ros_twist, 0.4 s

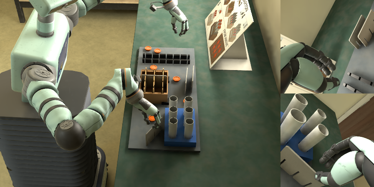R 504 -278 107, 7 -4 -100, 85 -52 8, 16, tips 13 25 104, 20 53 105, 5 54 105. L 601 217 173, 0 0 -100, -88 47 0, 13, tips 12 -26 105, 20 -51 105, 6 -52 106. Base. Camera 545 -1227 1146, -6 73 -68, 100 7 -2

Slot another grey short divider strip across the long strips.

right_twist: {linear: {x: 0.001, y: -0.002, z: -0.002}, angular: {x: 0.00, y: 0.00, z: -0.01}}
right_gripper: {position: 0.016}
right_thumb: {thumb_x: 0.000, thumb_y: 0.000, thumb_z: 0.000}
right_index: {index_x: 0.000, index_y: 0.000, index_z: 0.000}
right_middle: {middle_x: 0.000, middle_y: 0.000, middle_z: 0.000}
left_twist: {linear: {x: -0.002, y: -0.002, z: -0.001}, angular: {x: 0.00, y: 0.00, z: 0.00}}
left_gripper: {position: 0.013}
left_thumb: {thumb_x: 0.000, thumb_y: 0.000, thumb_z: 0.000}
left_index: {index_x: 0.000, index_y: 0.000, index_z: 0.000}
left_middle: {middle_x: 0.000, middle_y: 0.000, middle_z: 0.000}
cmd_vel: {linear: {x: 0.000, y: 0.000}, angular: {z: 0.000}}
